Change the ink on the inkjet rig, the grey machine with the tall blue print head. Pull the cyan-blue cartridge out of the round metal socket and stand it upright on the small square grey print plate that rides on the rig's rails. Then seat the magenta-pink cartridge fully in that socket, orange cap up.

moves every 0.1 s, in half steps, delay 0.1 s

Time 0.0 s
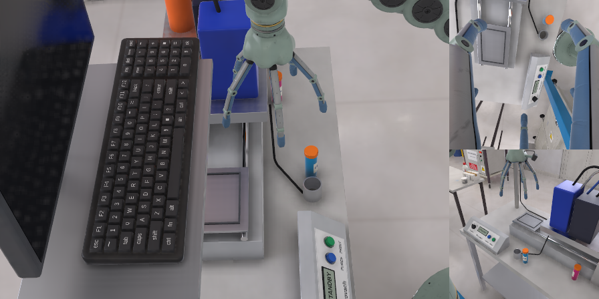C550 R500752486500600500570500428182t500400692i595469692m559581692r441581692l405469692e551676479

hold
R507508508500500503500t500506500i494502500m497495500r503495500l506502500
R515520520501498506500t500512500i489504500m493491500r507491500l511504500
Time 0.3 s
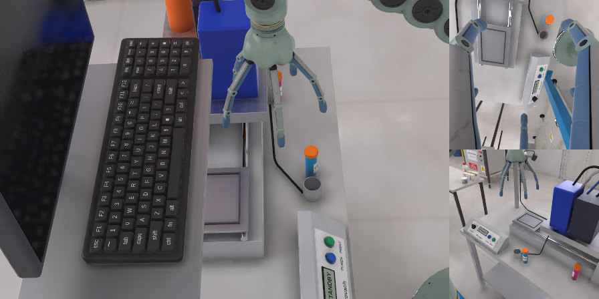C550 R500752487500600500570500428182t500400692i595469692m559581692r441581692l405469692e551676479

R527532534499496507500t500511500i489503500m493491500r507491500l511503500
R533548545501496508500t500508500i490503500m494491500r506491500l510503500
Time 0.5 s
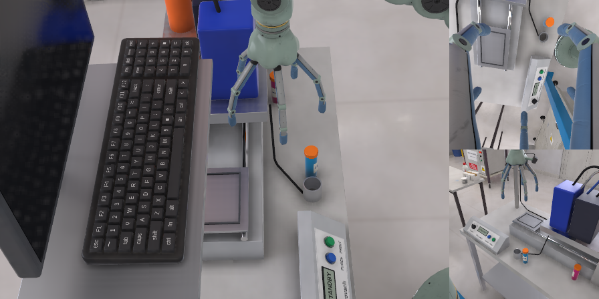C550 R502755489497600500570502429168t500410692i586472692m553573692r447573692l414472692e554673480

R538560551501496511500t500505500i490503500m494491500r506491500l510503500
R544574551501494511500t500505500i490503500m494491500r506491500l510503500e555500557
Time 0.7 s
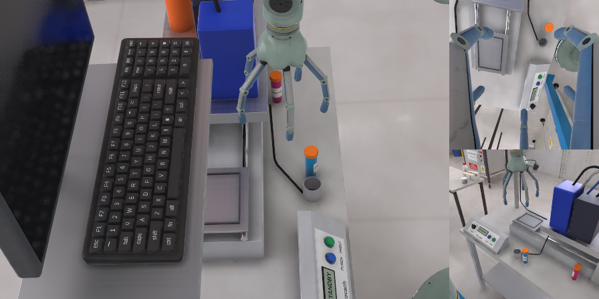C550 R506761494494600501571505430156t500414692i580474692m549568692r451568692l420474692e559671484

R546584552503494512500t500506500i490503500m494491500r506491500l510503500e555514562
R545592549503492512500t500508500i490503500m494491500r506491500l511503500e548524564
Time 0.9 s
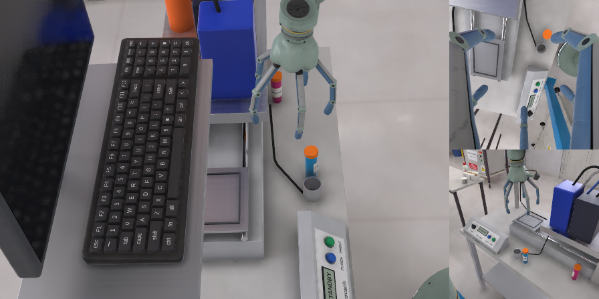C550 R510770500490599501572508431144t500418692i573476692m545562692r455562692l427476692e564670489

R545594543502492514500t500508500i490503500m494491500r506491500l511503500e539528560
R544596548501496511500t500509500i489503500m493491500r507491500l511503500
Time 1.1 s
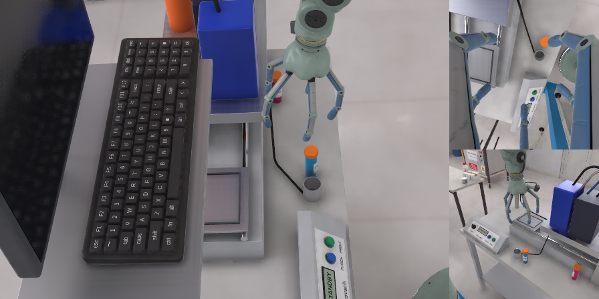C550 R515779505485599501574512434131t500423692i566478692m541556692r459556692l434479692e569673496

R539594544501496511500t500509500i489503500m493491500r507491500l511504500
R536596544500494513500t500509500i489504500m493491500r507491500l511504500
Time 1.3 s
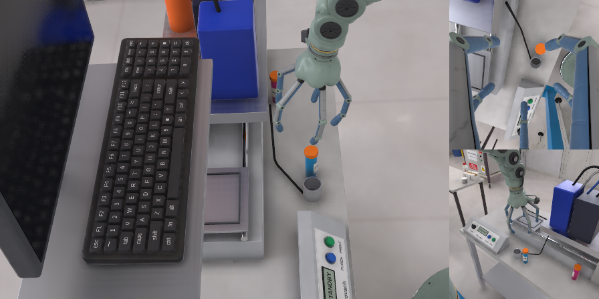C550 R518787508482598501574515435121t500428692i561480692m538552692r462552692l439480692e572677502

R533598545500494513500t500509500i489504500m493491500r507491500l511504500
R534598540500496513500t500509500i489504500m493490500r507490500l511504500
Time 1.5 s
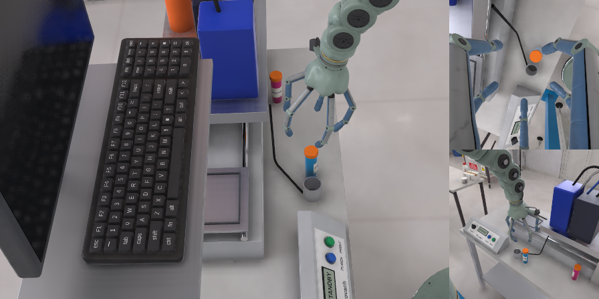C550 R522800514477597501575519437104t500435692i552483692m532544692r468544692l448483692e574682507

R531590532501496511500t500510500i489504500m493490500r507490500l511504500
R514568524t500509500i488504500m493490500r507490500l512504500
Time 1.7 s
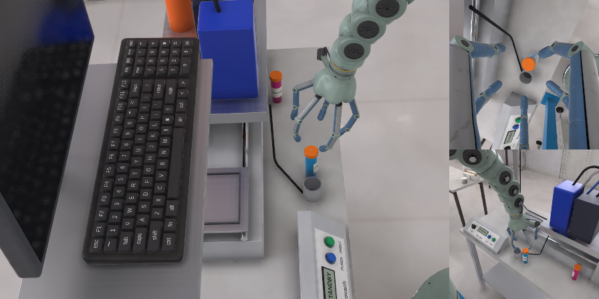C550 R525810517472596501576522438089t500442692i545485692m528538692r472538692l455485692e575689513

R504546514t500512500i495502500m497496500r503496500l505502500
R501524506t500512500i495502500m497496500r503496500l504501500
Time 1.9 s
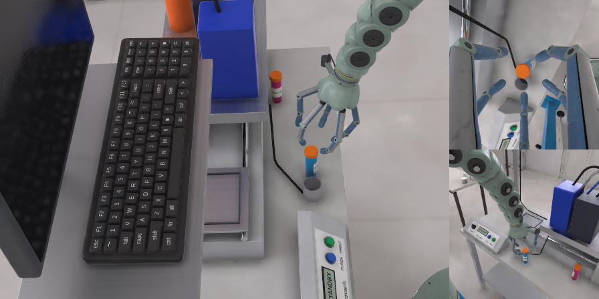C550 R526816519471596501576524439075t500448692i538488692m523532692r477532692l463488692e575694516

Rt500512500
Rt500505499i489504498m494491498r507491498l510503498
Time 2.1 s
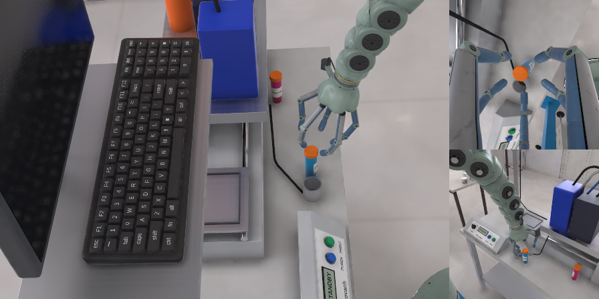C550 R526818519471596501576524439067t500457692i536488692m522531692r478531692l464488692e574697517

Rt500501500i499500500m500500499r500499500l501500500
R498502499t500502500m501502500
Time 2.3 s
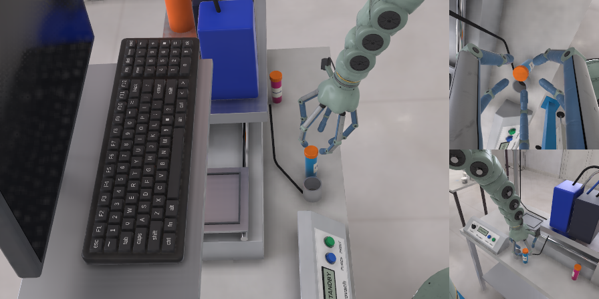C550 R526818519471596501576524439056t500461691i530490691m519526691r481526691l469490691e574697517

R492508491t500503500
R485518483
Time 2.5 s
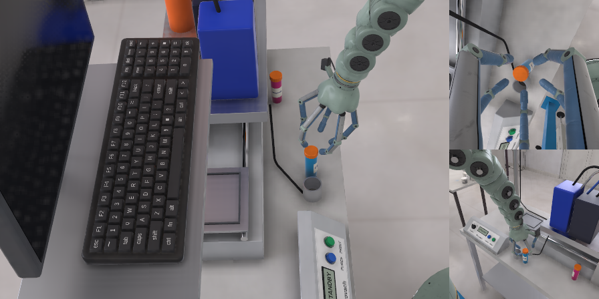C550 R526819519471596501576524439061t500462692i534489692m521529691r479529692l466489692e574697517

R484528485
R486534492
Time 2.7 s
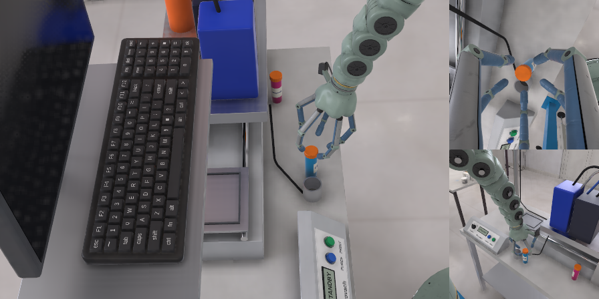C550 R524821517471596501576524439060t500463691i534489692m521529691r479529692l465489692e571698516

R490532497
R493526499
